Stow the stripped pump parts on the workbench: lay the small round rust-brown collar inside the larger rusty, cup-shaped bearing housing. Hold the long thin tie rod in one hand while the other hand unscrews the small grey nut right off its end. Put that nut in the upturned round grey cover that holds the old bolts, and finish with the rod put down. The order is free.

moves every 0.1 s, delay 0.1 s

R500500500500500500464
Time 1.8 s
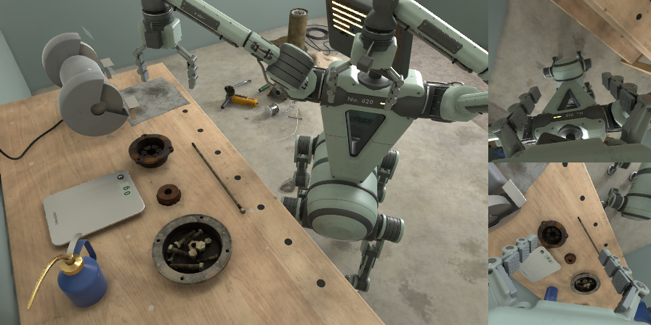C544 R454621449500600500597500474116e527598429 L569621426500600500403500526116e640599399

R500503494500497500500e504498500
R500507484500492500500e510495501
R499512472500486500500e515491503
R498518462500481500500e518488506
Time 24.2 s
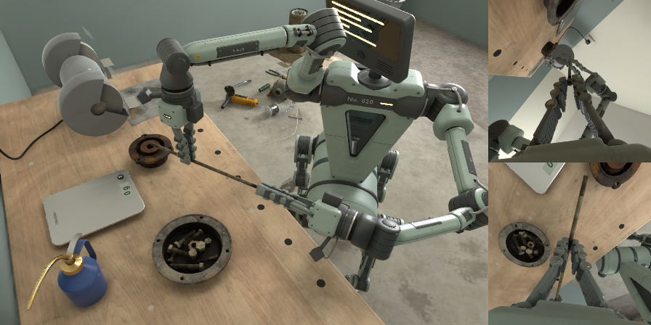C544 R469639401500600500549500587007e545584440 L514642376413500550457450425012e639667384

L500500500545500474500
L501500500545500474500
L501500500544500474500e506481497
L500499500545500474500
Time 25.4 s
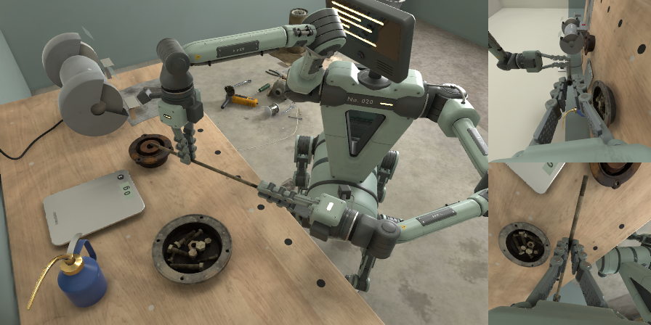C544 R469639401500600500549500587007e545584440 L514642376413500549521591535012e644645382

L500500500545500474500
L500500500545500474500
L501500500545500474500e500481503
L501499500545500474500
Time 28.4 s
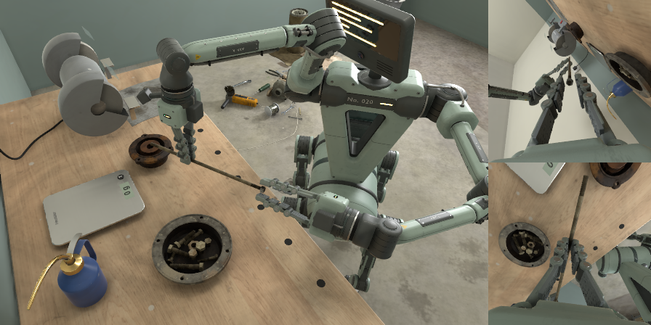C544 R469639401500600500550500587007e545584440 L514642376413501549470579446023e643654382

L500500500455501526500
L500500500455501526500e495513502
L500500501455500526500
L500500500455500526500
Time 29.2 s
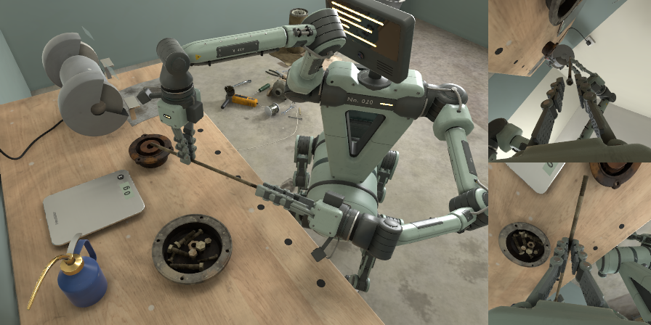C544 R469639401500600500549500587007e545584440 L514642376413501550461436434023e639668384

L499500501455501526500
L499500500458501524500
L500501500475500515500
L500499500492500505500
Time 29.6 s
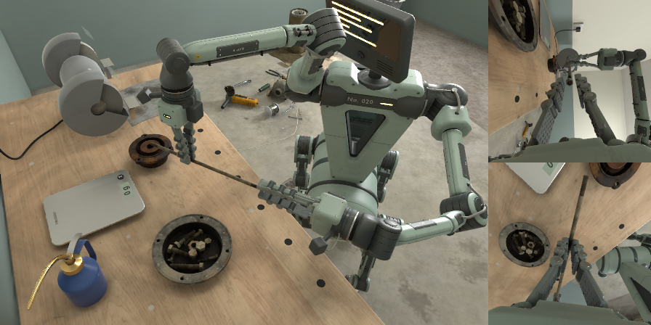C544 R469639401500600500550500587007e545584440 L514642376413501550498400497023e635674386

hold
L500500500500500500477
hold
hold
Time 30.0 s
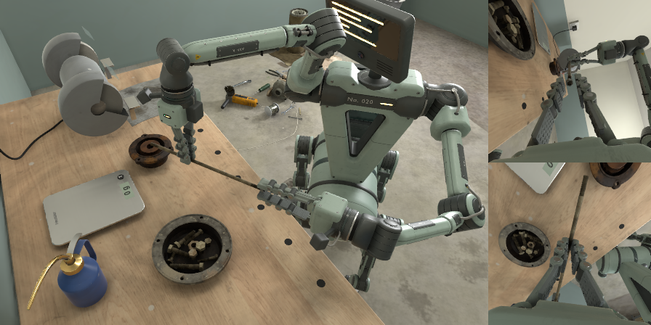C544 R469639401500600500549500587007e545584440 L514642376413501550500400500023e635674386

hold
hold
hold
hold
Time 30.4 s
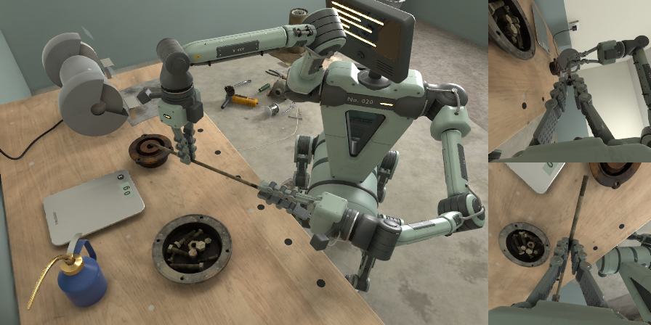C544 R469639401500600500549500587007e545584440 L514642376413500550500400500013e635674386

hold
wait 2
L501500500519500489500
L501500500539500478500
L500499500545499474500e509486495
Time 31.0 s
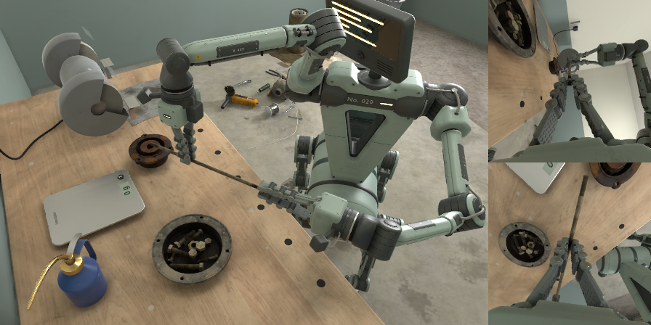C544 R469639401500600500549500587007e545584440 L514642376413501550493401488012e636673385

L500499500545500474500
L501500500545500474500
L501500500545499474500
L501500500545499474500e508485496
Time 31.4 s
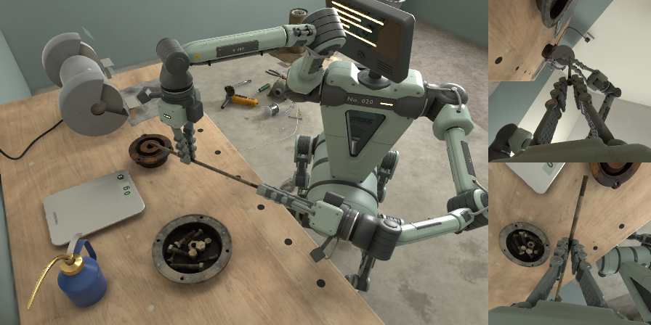C544 R469639401500600500549500587007e545584440 L514642376413501550459442430012e639668384

L500500500545500474500
L500500500545500474500
L500500500545499474500
L501500500545499474500e506482497
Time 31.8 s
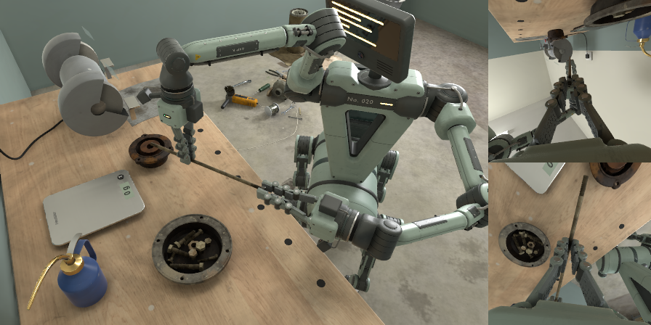C544 R469639401500600500549500587007e545584440 L514642376413500550451518415012e641662382

L501500500544500474500
L500500499545500474500
L500500500545500474500
L501500500544500474500
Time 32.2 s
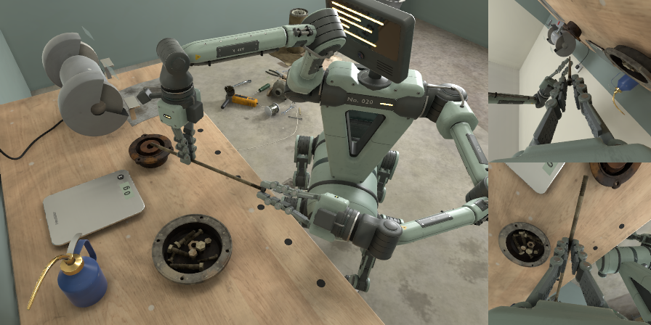C544 R469639401500600500550500587007e545584440 L514642376413500550477589460012e644653382

Re501500500 L501500500545500474500e503480500
Re499498502 L500500500545500474500
L500500500545500474500
L501499500545500474500
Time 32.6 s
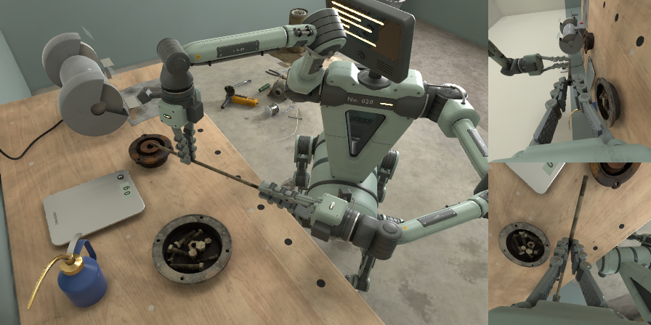C544 R469639401500600500550500587007e545584440 L514642376413500550511598519012e645647381

L501499500544500474500
L500500500544500474500
L500500500545500474500
L501500500545500474500e498481503
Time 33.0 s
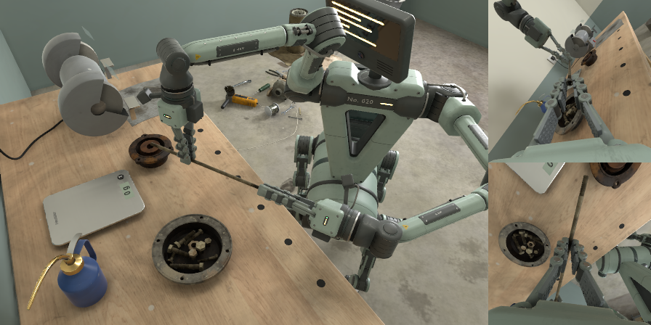C544 R469639401500600500550500587007e545584440 L515642376413500549542552574012e645640382

L501500500545500474500
L500500500545500474500
L500500500542500476515
L501500500525500485511
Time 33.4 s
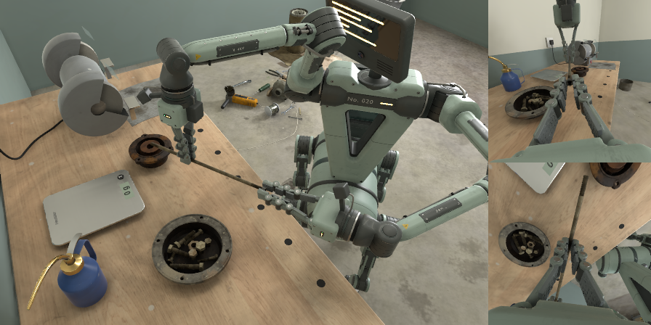C544 R469639402500600500549500587007e545583440 L515642376413500549548474584012e644633383

L501500500508500495500
hold
hold
hold
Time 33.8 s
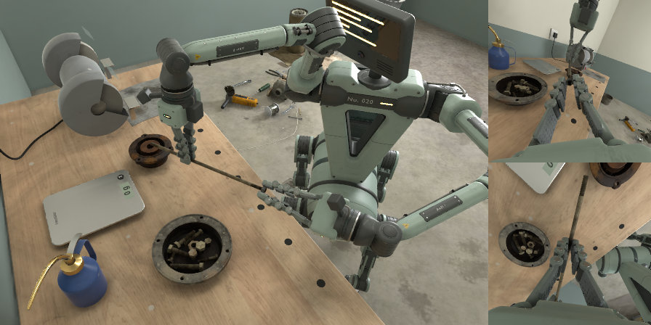C544 R469639401500600500550500587007e545583440 L515642375413500549542450575023e643630384

hold
hold
L500500500481501511500
L500500500461501522500e502510498
L500500500455500526500
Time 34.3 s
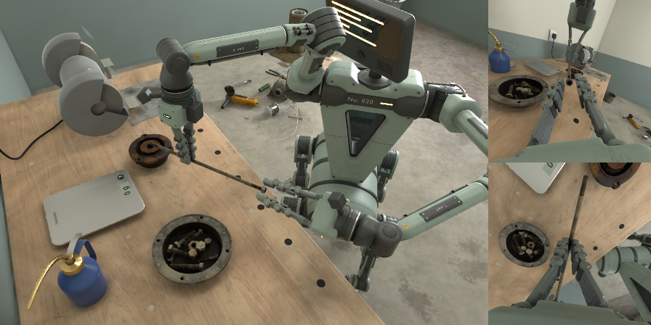C544 R469639402500600500550500587007e545583440 L515642375413500550546462581024e643632384

L500500501455500526500
L500500500455500526500
L500500499455500526500
L500500500455500526500
